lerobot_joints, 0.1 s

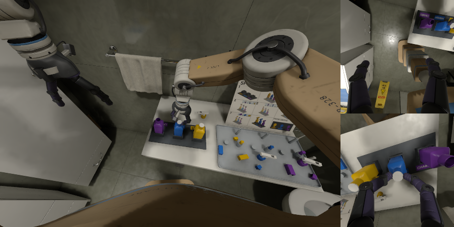R joints 98 -8 -125 68 -58 20 109, 427 -64 170, 0 0 -100, 49 87 0, 22, tips 0 -19 146, 0 20 147. L joints 146 31 -124 113 -71 42 -105, 343 258 426, 0 0 -100, 0 -100 0, 126, tips 0 75 146, 0 -74 147. Torso joints 623. Base. Camera 91 -1 685, 61 -2 -79, -3 -100 0
{"right_j1.pos": 98.3, "right_j2.pos": -8.0, "right_j3.pos": -125.1, "right_j4.pos": 68.1, "right_j5.pos": -58.1, "right_j6.pos": 20.2, "right_j7.pos": 108.9, "right_grip.pos": 18, "right_thumb_x.pos": 0.0, "right_thumb_y.pos": -18.5, "right_thumb_z.pos": 146.3, "right_index_x.pos": 0.0, "right_index_y.pos": 20.4, "right_index_z.pos": 146.9, "left_j1.pos": 145.9, "left_j2.pos": 30.6, "left_j3.pos": -123.9, "left_j4.pos": 113.0, "left_j5.pos": -70.8, "left_j6.pos": 41.8, "left_j7.pos": -104.8, "left_grip.pos": 100, "left_thumb_x.pos": 0.0, "left_thumb_y.pos": 74.6, "left_thumb_z.pos": 146.0, "left_index_x.pos": 0.0, "left_index_y.pos": -74.1, "left_index_z.pos": 146.5, "t1.pos": 623.4, "forward.pos": 0.0, "left.pos": 0.0, "turn_left.pos": 0.0}

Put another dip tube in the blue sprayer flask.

{"right_j1.pos": 98.3, "right_j2.pos": -8.0, "right_j3.pos": -125.1, "right_j4.pos": 68.0, "right_j5.pos": -58.1, "right_j6.pos": 20.2, "right_j7.pos": 108.9, "right_grip.pos": 21, "right_thumb_x.pos": 0.0, "right_thumb_y.pos": -21.5, "right_thumb_z.pos": 146.2, "right_index_x.pos": 0.0, "right_index_y.pos": 23.5, "right_index_z.pos": 146.9, "left_j1.pos": 145.9, "left_j2.pos": 30.6, "left_j3.pos": -123.9, "left_j4.pos": 113.0, "left_j5.pos": -70.8, "left_j6.pos": 41.8, "left_j7.pos": -104.8, "left_grip.pos": 100, "left_thumb_x.pos": 0.0, "left_thumb_y.pos": 74.6, "left_thumb_z.pos": 146.0, "left_index_x.pos": 0.0, "left_index_y.pos": -74.1, "left_index_z.pos": 146.5, "t1.pos": 623.4, "forward.pos": 0.0, "left.pos": 0.0, "turn_left.pos": 0.0}
